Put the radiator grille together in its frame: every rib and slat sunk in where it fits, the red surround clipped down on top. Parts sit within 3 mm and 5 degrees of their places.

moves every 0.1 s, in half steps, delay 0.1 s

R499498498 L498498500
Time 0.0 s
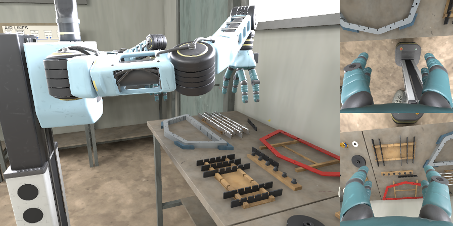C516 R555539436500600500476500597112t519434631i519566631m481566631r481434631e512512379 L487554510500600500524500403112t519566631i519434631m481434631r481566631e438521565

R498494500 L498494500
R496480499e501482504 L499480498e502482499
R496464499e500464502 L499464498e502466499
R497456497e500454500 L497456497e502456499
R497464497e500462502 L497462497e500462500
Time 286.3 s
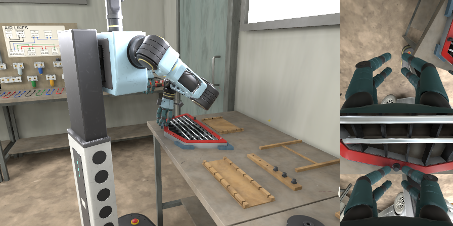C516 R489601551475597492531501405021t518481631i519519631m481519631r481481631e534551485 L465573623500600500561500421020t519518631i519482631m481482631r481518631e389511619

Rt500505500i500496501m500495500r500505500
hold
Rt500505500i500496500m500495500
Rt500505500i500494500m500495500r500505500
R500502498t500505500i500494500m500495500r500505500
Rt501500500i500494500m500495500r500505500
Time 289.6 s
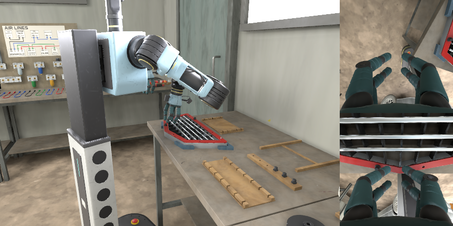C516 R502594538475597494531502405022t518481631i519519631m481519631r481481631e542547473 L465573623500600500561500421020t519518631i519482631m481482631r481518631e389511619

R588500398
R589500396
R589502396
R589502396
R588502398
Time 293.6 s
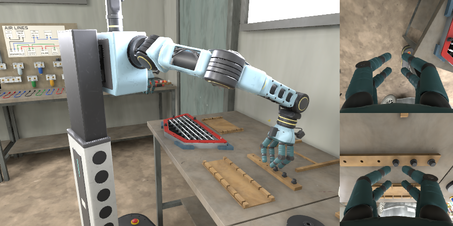C516 R589602440475597492531500405022t518481631i519519631m481519631r481481631e538518418 L465573623500600500561500421020t519518631i519482631m481482631r481518631e389511619

hold
hold
hold
hold
Rt500505500i500496500m500495500r500504500
hold
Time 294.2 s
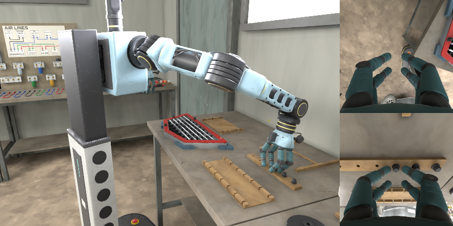C516 R589606440475597492531500405022t518481631i519519631m481519631r481481631e538520419 L465573623500600500561500421020t519518631i519482631m481482631r481518631e389511619

Rt500505500i500496500m500495500
Rt500505500i500496500m500495500r500504500
Rt500505500i500496500m500495500r500504500
Rt501500500i500496500m500495500r500504500
Ri500501500m500495500r500504500
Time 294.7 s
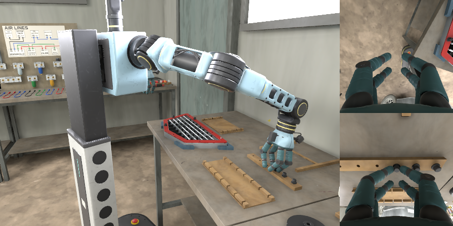C516 R589606440475597492531500405011t518488631i519514631m481513631r481486631e538519419 L465573623500600500561500421020t519518631i519482631m481482631r481518631e389511619

Rt500499499i500501500m500495500r500504500
Rm500495500r500504501
Rr500504501
Rr500505500
Rt500503499i500494498m500495498r500505498
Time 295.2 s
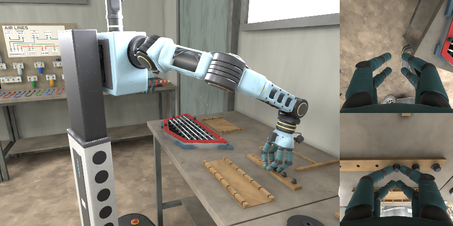C516 R589606440475597492531500405012t519487631i519515631m481506631r481492632e538519419 L465573623500600500561500421020t519518631i519482631m481482631r481518631e389511619

Rt500508497i500486495m500487494r500512494
Rt500513495i500480491m500481489r500518490
R498488500t500511496i500484493m500483491r500515491
R498468500m500483491r500516491
R495446505i500484493
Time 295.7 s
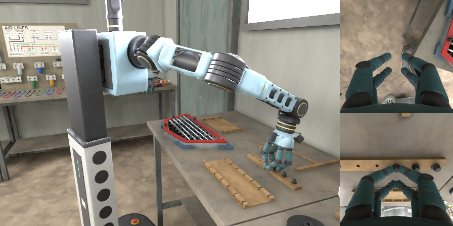C516 R589605440475597492531500405007t519489630i519512631m481505631r481494631e538519419 L465573623500600500561500421020t519518631i519482631m481482631r481518631e389511619

R487430511m500483490
R466434529t500511495i500482492m500482490r500517491
R440458553m500481489r500518490
R418482575
R408496585
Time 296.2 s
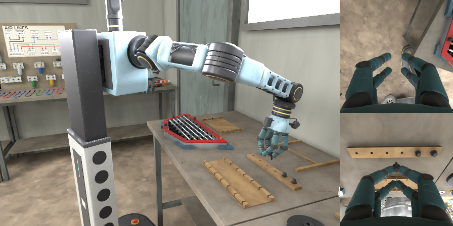C516 R584593445476597492531500405007t519489630i519512631m481504631r481494631e535512414 L465573623500600500561500421020t519518631i519482631m481482631r481518631e389511619

R405498588
R402500590
R403500588501500502500
R405500588
R405498588
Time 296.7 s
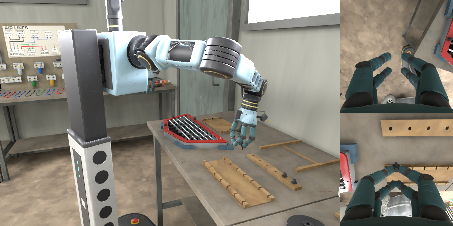C516 R563592464476597491531499405006t519489630i519512631m481504631r481494631e534510412 L465573623500600500561500421020t519518631i519482631m481482631r481518631e389511619

R404498590
R403500588
R403500588
R403500588e530552548
R403498586
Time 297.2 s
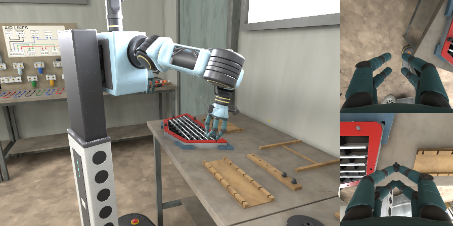C516 R541592485476597491531499405006t519489630i519512631m481504631r481494631e538518418 L465573623500600500561500421020t519518631i519482631m481482631r481518631e389511619

R403498586
R404498584
R404498584
R402498581
R404500576
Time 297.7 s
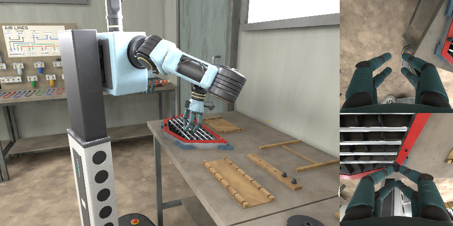C516 R519592504476597491531499405006t519489630i519512631m481504631r481494631e544533434 L465573623500600500561500421020t519518631i519482631m481482631r481518631e389511619

R406502568
R424508552
R449520533
R474524514
hold
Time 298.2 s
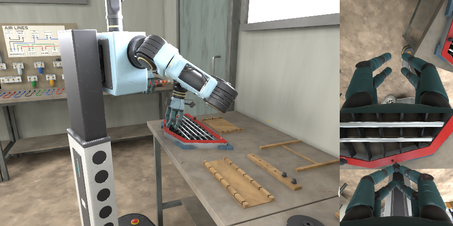C516 R501594519476597491531499405006t519489630i519512631m481504631r481494631e543545453 L465573623500600500561500421020t519518631i519482631m481482631r481518631e389511619

hold
R500500498
hold
hold
hold
hold
